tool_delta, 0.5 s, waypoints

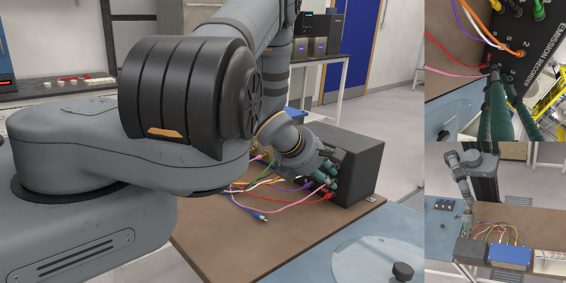R 302 387 706, 64 65 42, -20 -38 90, 28. Base. Camera 473, 0 37 93, 100 0 0

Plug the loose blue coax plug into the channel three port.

R532533395540477538500
